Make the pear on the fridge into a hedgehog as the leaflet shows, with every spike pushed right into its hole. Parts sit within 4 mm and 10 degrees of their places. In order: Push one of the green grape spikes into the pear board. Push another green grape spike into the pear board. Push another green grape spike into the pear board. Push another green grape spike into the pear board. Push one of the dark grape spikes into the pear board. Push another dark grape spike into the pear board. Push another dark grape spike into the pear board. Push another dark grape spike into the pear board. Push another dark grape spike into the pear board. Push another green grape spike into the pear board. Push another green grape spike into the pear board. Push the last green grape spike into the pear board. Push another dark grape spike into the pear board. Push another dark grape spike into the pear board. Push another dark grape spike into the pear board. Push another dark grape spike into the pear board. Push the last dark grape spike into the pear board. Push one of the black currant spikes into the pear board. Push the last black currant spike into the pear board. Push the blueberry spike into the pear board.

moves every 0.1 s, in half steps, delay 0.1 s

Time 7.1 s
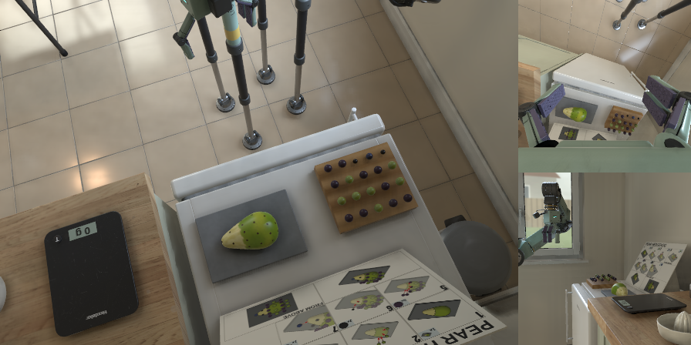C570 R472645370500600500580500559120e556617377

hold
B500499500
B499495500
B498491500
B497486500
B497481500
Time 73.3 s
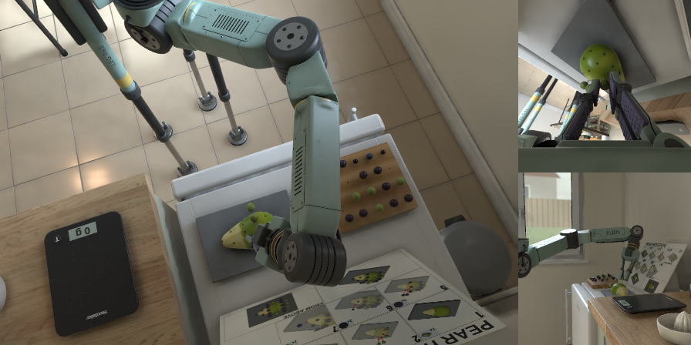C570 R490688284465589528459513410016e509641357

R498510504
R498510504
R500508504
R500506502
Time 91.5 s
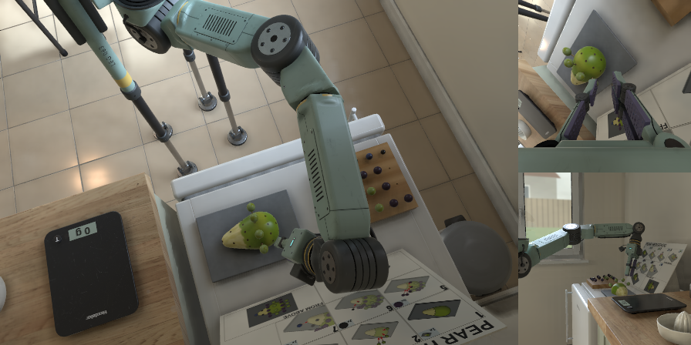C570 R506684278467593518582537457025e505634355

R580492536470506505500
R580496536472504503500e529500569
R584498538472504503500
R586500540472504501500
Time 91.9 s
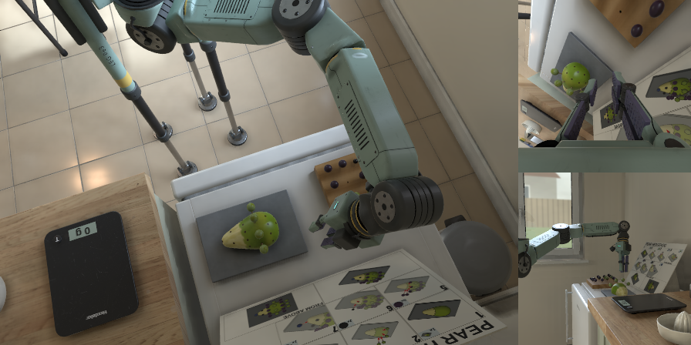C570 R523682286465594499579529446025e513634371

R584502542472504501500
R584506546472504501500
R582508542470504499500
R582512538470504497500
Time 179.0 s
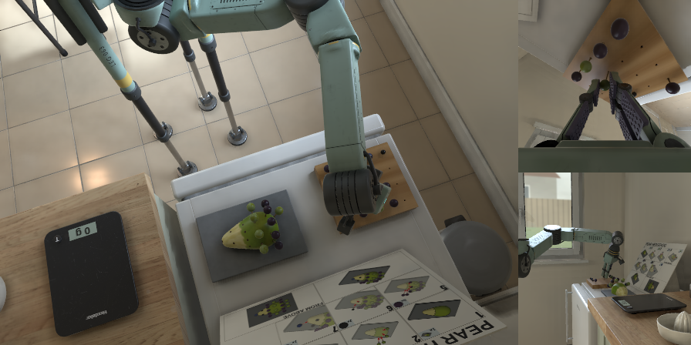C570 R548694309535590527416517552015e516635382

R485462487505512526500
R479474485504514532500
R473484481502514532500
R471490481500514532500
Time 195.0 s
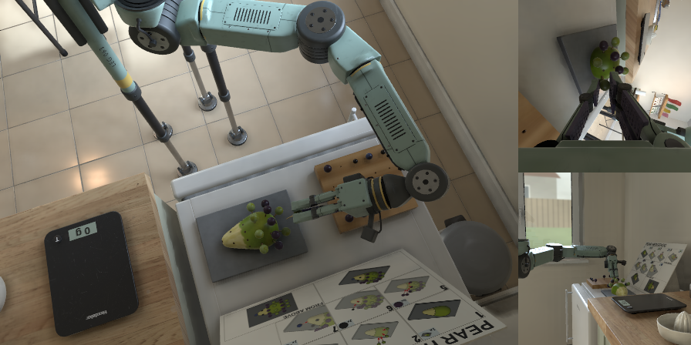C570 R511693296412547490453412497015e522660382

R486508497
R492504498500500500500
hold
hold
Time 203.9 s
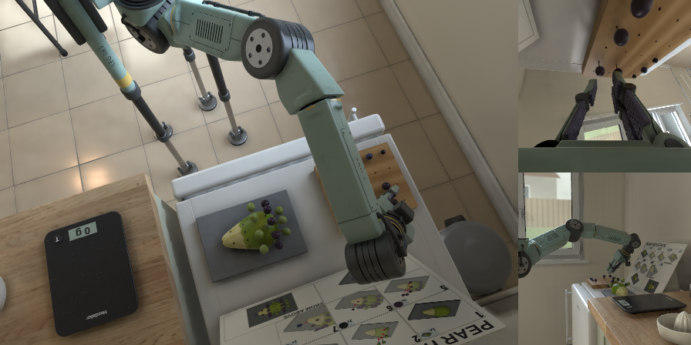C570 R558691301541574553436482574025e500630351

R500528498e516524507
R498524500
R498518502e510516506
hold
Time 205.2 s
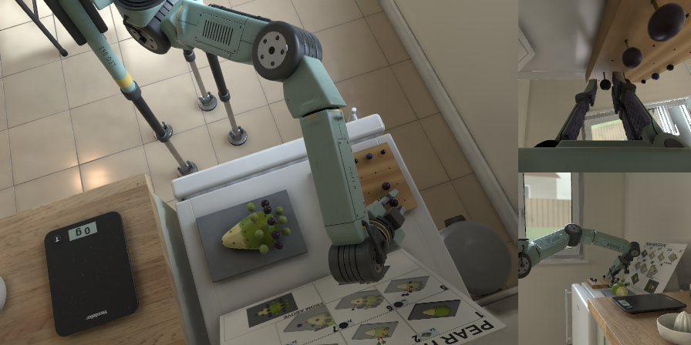C570 R560698301548569553439483578025e504636353

hold
hold
R500500500500500500487
hold
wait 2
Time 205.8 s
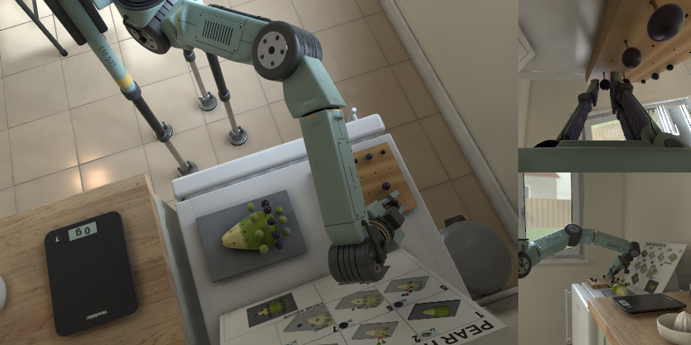C570 R560698301548569554439482577017e504636353

hold
hold
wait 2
R500492500
R502482500
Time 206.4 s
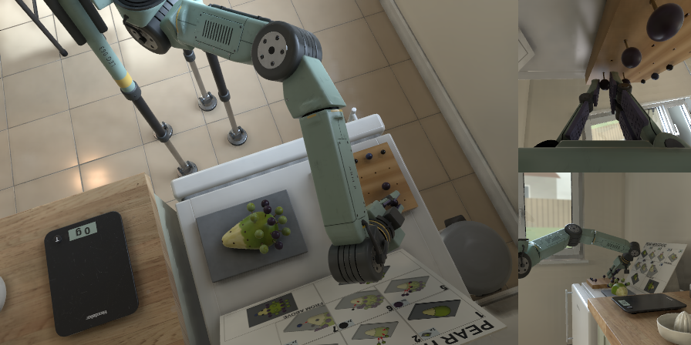C570 R559698301548569554439482577016e504636353

R502464500500502500500
R496452498502504502500
R482452493508514508500
R467456486515522515500
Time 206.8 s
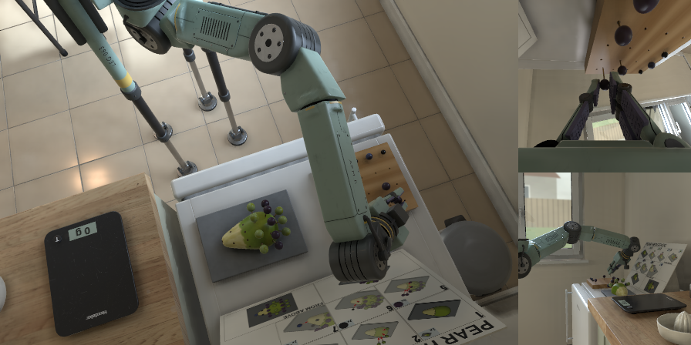C570 R559690301549569553442481579016e503632353

R455466478517526515500
R443472469517528515500
R437480467519528515500
R435486467519526515500
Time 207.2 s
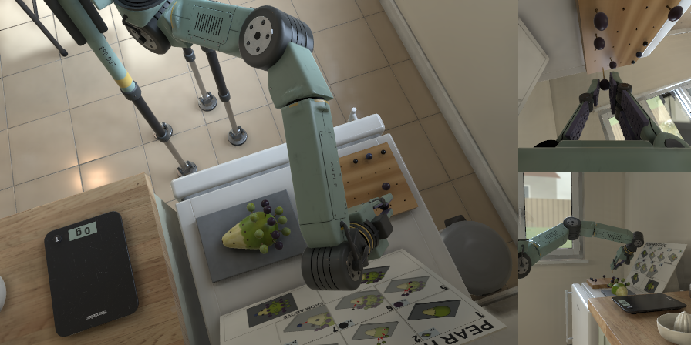C570 R548683295552569551462465586016e499627352

R432494465517526515500
R428498463517526515500
R428498459517524515500
R426500454519526515500
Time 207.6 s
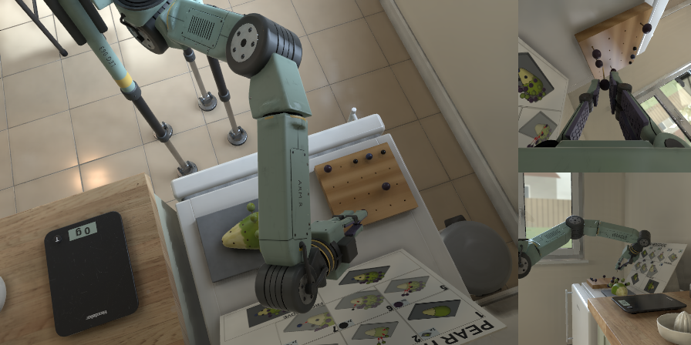C570 R533682288554568550484450585016e495626347

R422504454519526515500
R424508456519526515500
R426510458519526515500
R426512458519526513500
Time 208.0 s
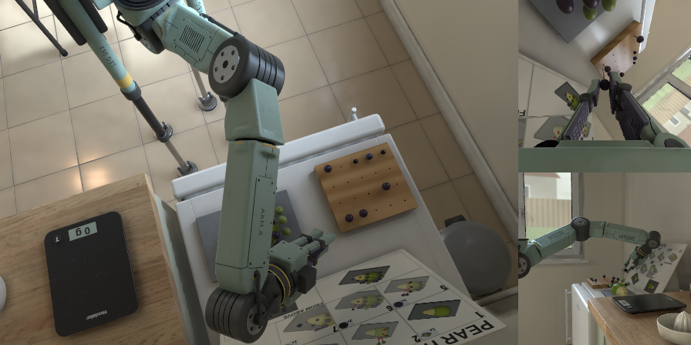C570 R517683278556567549506438578016e488628338

R426512460519526513500e456508462
R426512464519526513500
R427514469519526515500e451504470
R429520471519526515500
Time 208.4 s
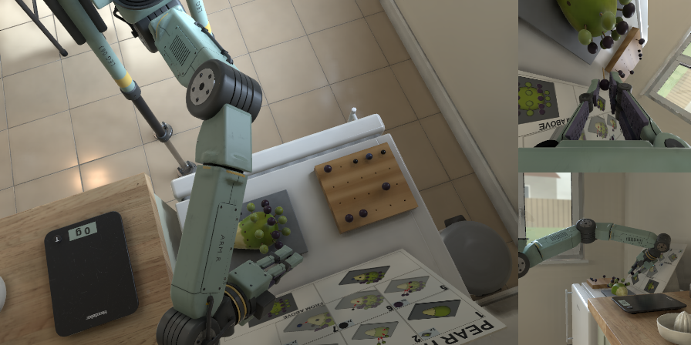C570 R501685270559565547527429565016e478631330

R433520477519526513500e455506476
R437524485519526513500
R446526495519526513500
R460528506520522511500
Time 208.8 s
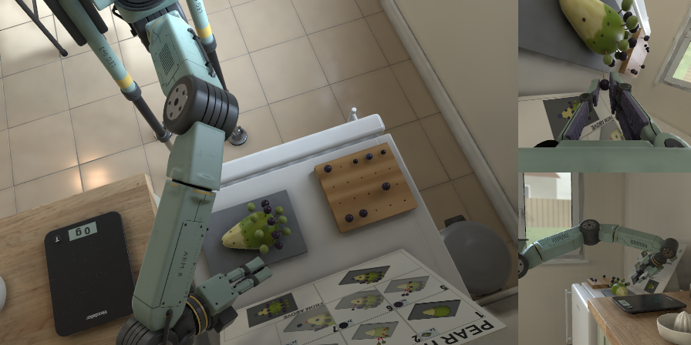C570 R486690265562564545546424546016e469633325

R475526517516516509500
R489522524510510506500
R497514522
R499508516
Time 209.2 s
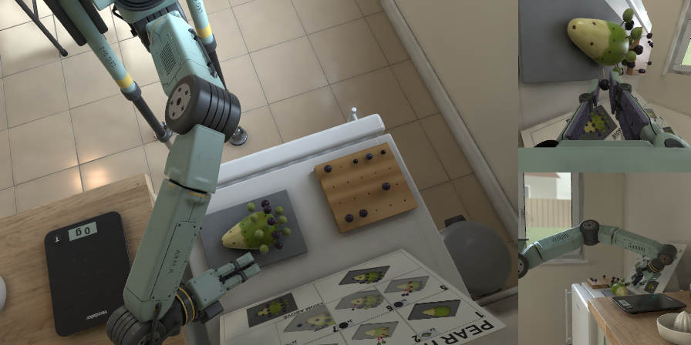C570 R482695269563564544554423533016e470633325

R500504508500500500500
hold
hold
hold
hold
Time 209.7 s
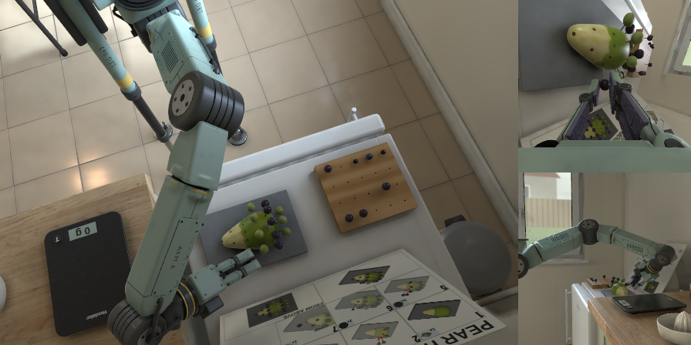C570 R482696271563564544555423533016e471632326

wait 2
R500500502
R500500504
R500500504
R500502504
R500502504
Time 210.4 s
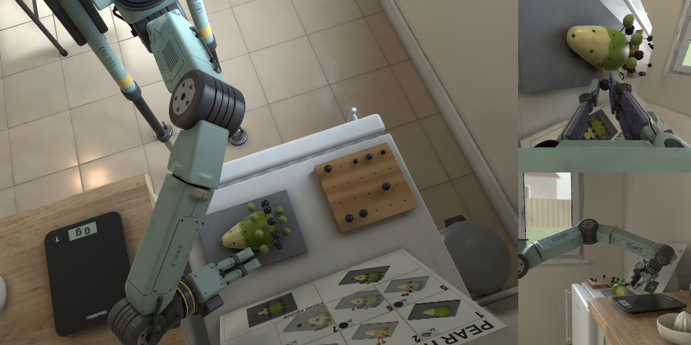C570 R482696271563564544555423533016e472632326

R500502504
R500502504502500500500
R500504506504502500500
R500504508
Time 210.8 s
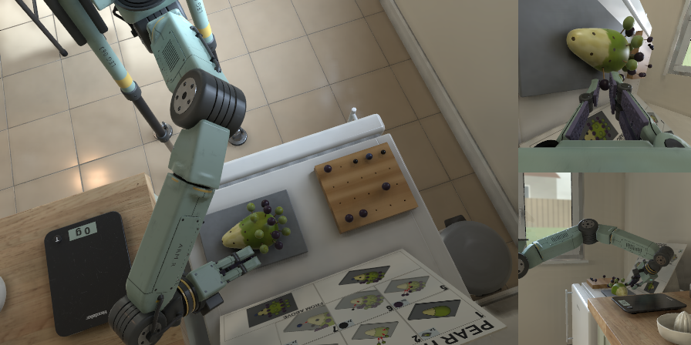C570 R481697272563563544555423532016e472632326

R500504508502502498500
R500504508
R500502506502500500500
R500502508
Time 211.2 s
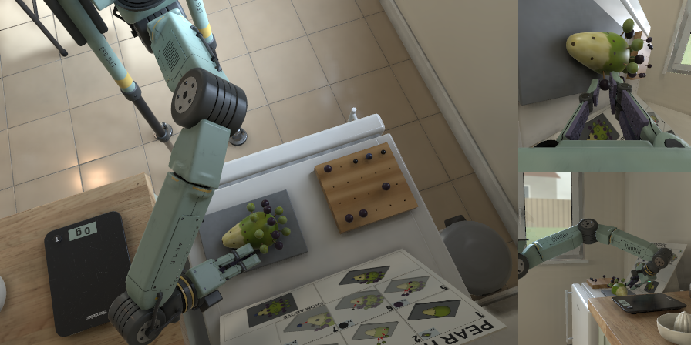C570 R481697274565562544554422530016e472631327

R500504510
R500506510
R500506508
R502504506
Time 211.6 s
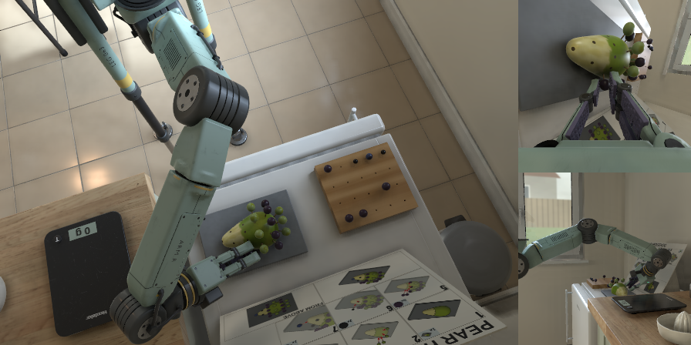C570 R481698275564562544555422530016e473631327

R502504506
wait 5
R502502504
R502502502
hold
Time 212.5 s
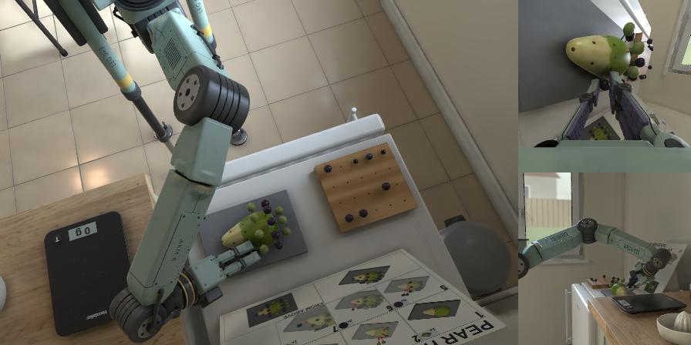C570 R481698275564562544555422530015e473631328

R502502500
hold
hold
hold
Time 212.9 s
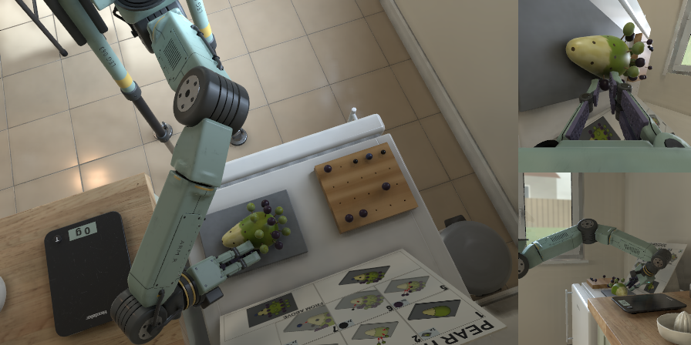C570 R481698275564562545555422530015e473631327

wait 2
R502500500500500500515
R502500500500500500504
hold
R500500500
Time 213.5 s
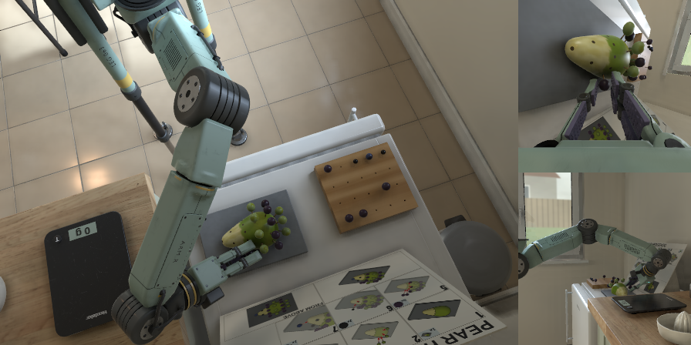C570 R482698275564562545555422530020e473631327

R498500500
R496498498
R492496496e490494496
R490492496
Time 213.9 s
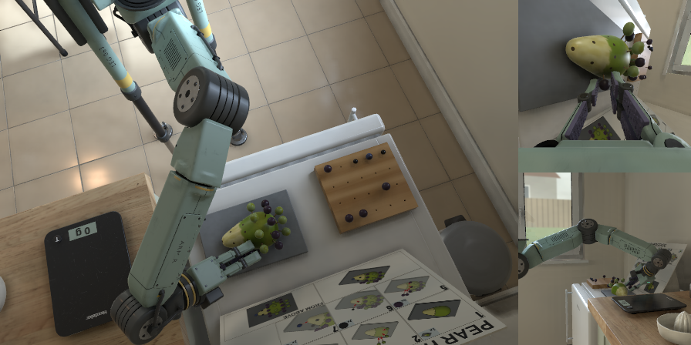C570 R481698275564562545555422530020e473631327

R490490494
R490488492
R490488492
R492490494
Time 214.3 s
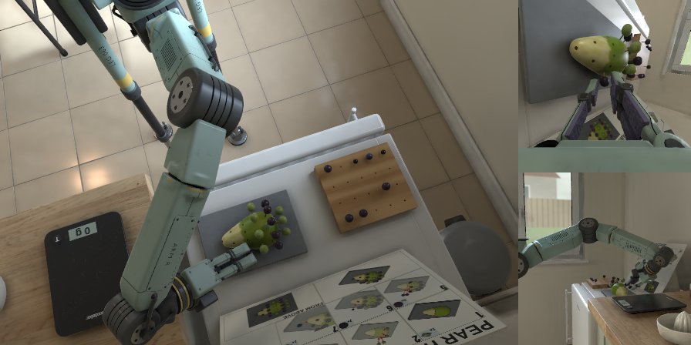C570 R479696273564562545555422530020e471630326

R494494496
hold
hold
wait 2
R496496498498498500505
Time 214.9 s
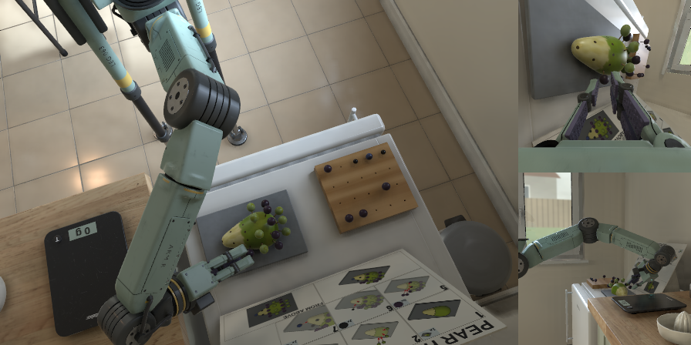C570 R478695272564562545555422530020e470630326

R494488496494496498500
R502480496486492497500
R516474499480486497500
R534474508476482497500
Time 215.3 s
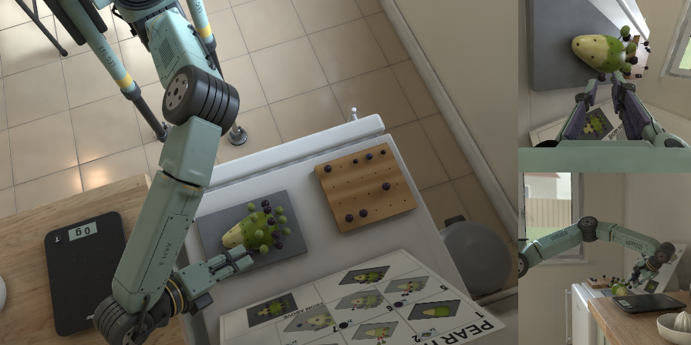C570 R478692272563564543552423538025e470629326

R547476514474480497500
R561482521474480497500
R569484525474480497500e556480551
R575488528474478497500
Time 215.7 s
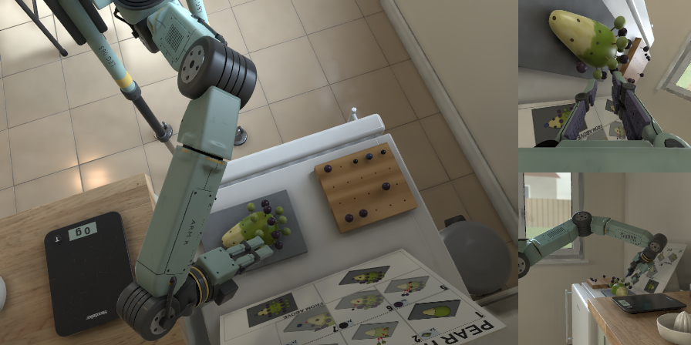C570 R489687275559571539543431559025e477623334

R583492530474476497500e561492557
R581494530476478499500e561500557
R577498530476480499500
R575500528476478499500e553510555
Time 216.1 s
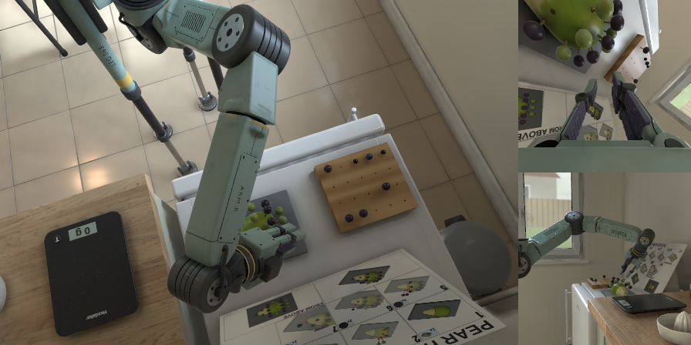C570 R506685282554577535531444577025e490621346

R577498530478476499500
R581500532478476499500e548514554
R579500530478476499500e548520554
R579506530478476499500
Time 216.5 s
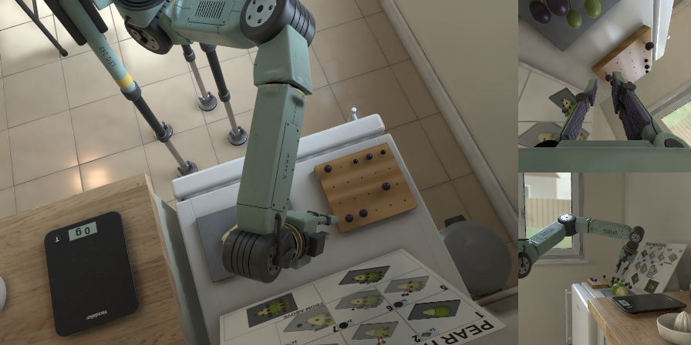C570 R523685288549582530515458590025e500623358

R575512528478476499500
R567516527478474501500
R555520523480474501500
R537526514482478501500e523522527
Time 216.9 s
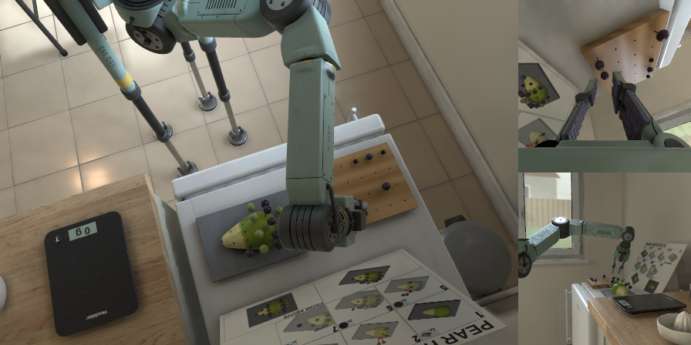C570 R538688294543587525497474596025e508626368

R524532509484482501500e525534523
R512534507490488502500e523538515
R504530504
R500524500
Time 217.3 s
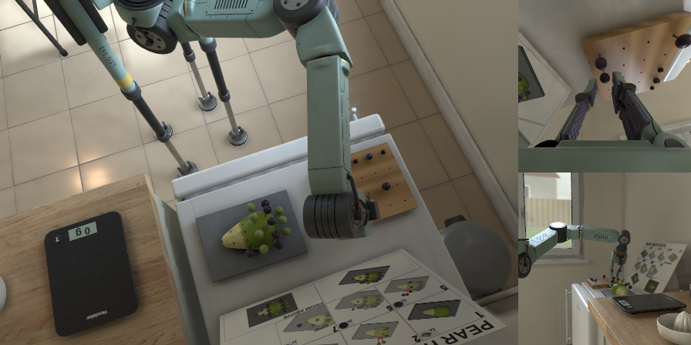C570 R543695296539590521486483598025e513632373

R498516500
R498508500
hold
hold
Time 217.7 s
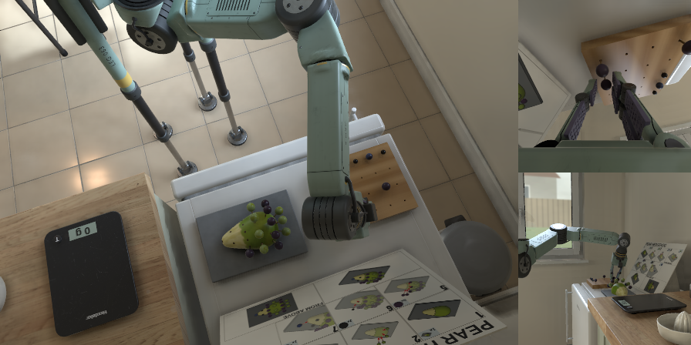C570 R543697296539589521486483598025e514634373

hold
hold
R500502502
hold
R502502502
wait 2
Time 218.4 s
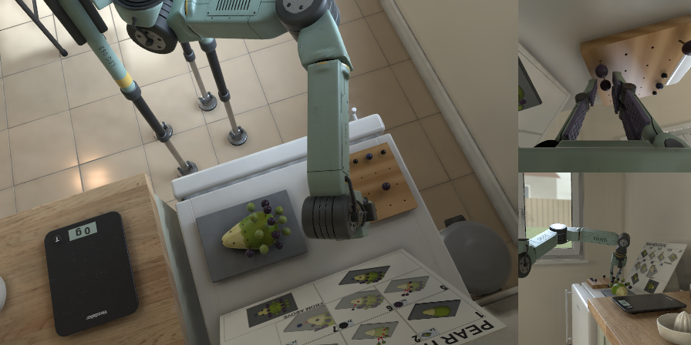C570 R543698296539589521486483598025e514634373

hold
hold
R500500500500500500487
hold
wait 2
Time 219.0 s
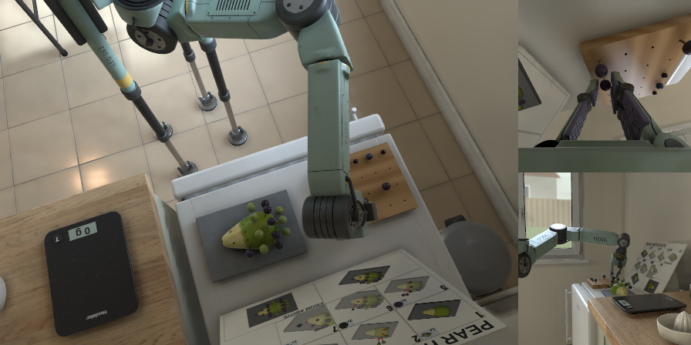C570 R543698297539589521486483598017e514634373

hold
hold
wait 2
R498492502
R498480502
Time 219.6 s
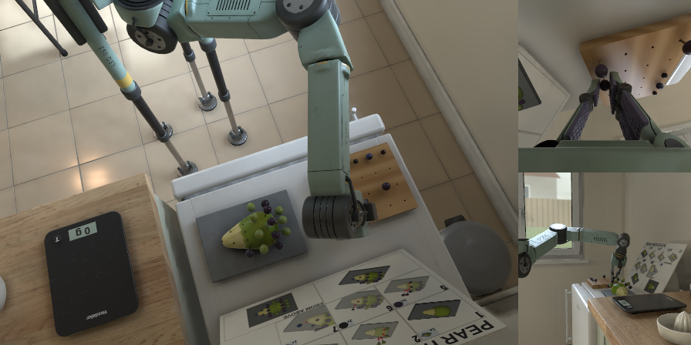C570 R543698297539589521486483598015e514634373

R498462502500500498500
R496452502498498496500
R484444503488492491500
R470440507479486485500e500478538
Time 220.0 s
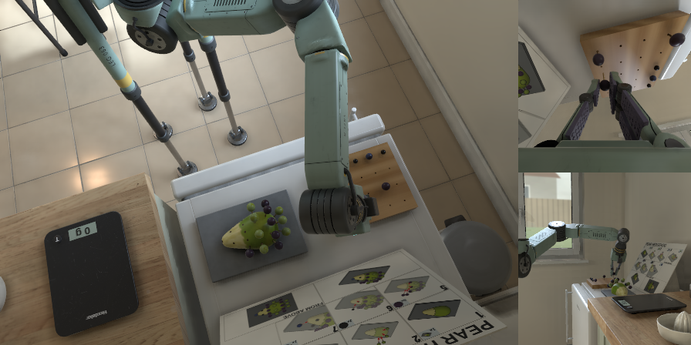C570 R542690297541589520485485598015e513631374

R451448512475484483500e506490544
R437462513475484485500
R427470515473484485500e508498536
R419476518471484485500e511506531
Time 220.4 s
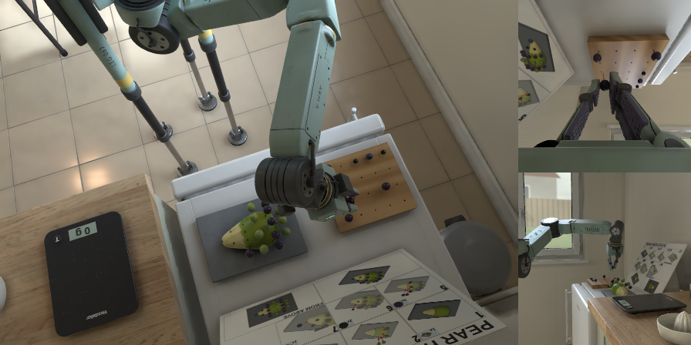C570 R531679299551586508473507596015e513626383

R419486520471484487500
R417494518473486489500
R413502518470486491500
R413510520470486491500
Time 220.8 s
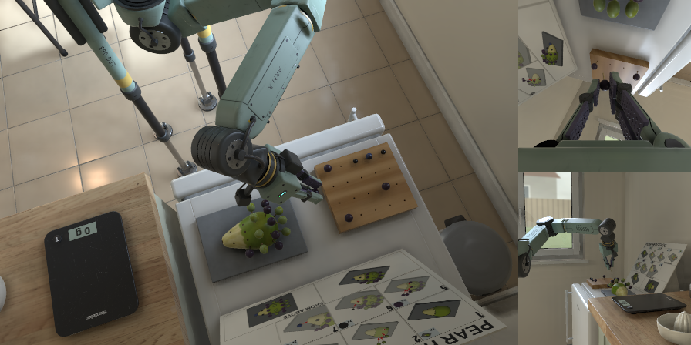C570 R513676303559580495465531589015e513625389

R413514522468486491500
R415514520468486493500e495496482
R415518516468488493500
R417524512468488495500
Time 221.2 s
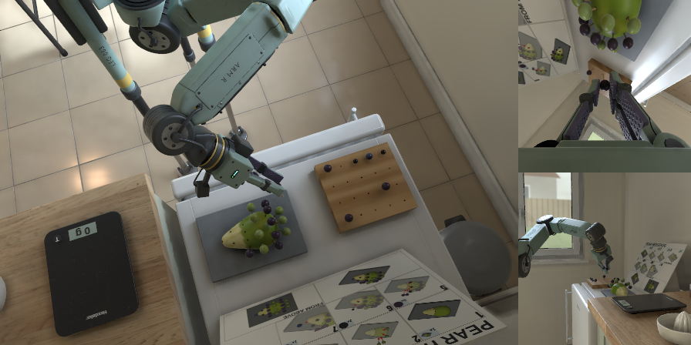C570 R494679308566573483460554574015e512623388

R421530510468490495500
R424532508468490495500
R434534505466490496500
R446536499466492496500
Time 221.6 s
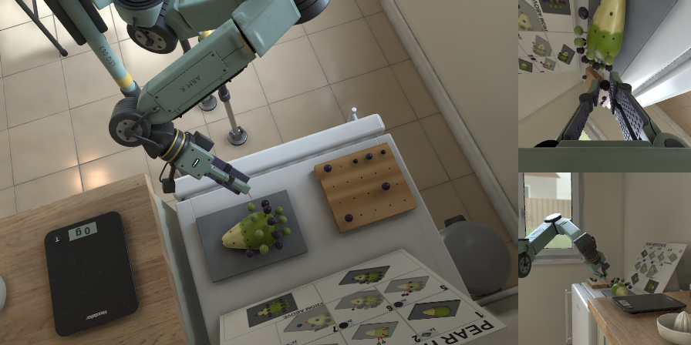C570 R477685310571564471459572555015e508621376

R464536490468494498500
R481536479470494499500
R497530474480496499500
R507520476490498500500
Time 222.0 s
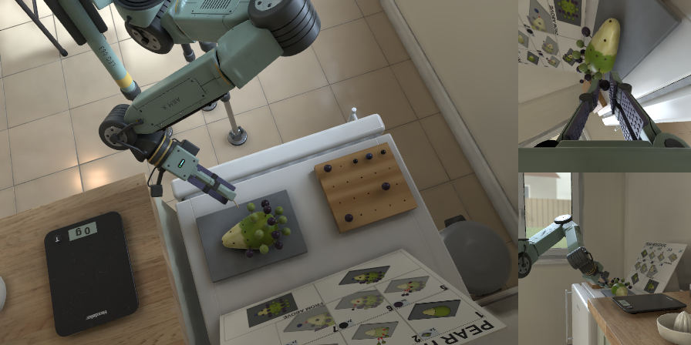C570 R471693307574554461458584535015e503623361

R509514482
R507510486
R504506492
hold
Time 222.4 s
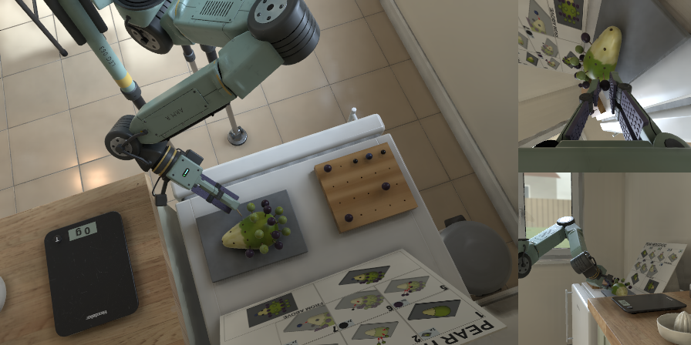C570 R472696303575553460458585533015e503626359

hold
R500500500
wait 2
R498500500
hold
R496502498502500502500
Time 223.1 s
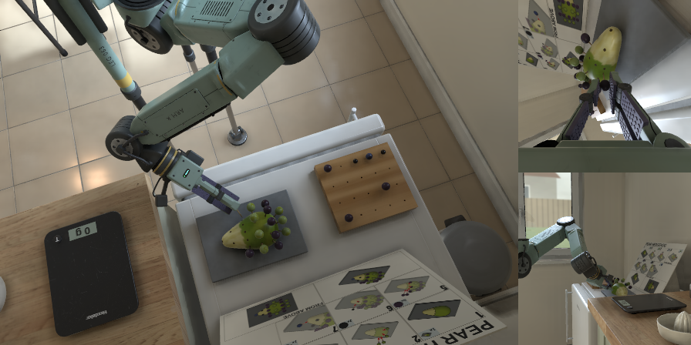C570 R472696303575553460458584533015e503626359

R496502496504500504500
R496502494
R498502496504498502500
hold
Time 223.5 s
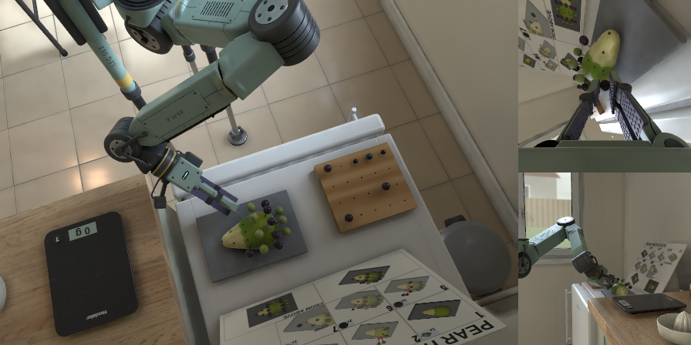C570 R472696302574555461456583534015e503626358

R500500498
hold
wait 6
R502502500
hold
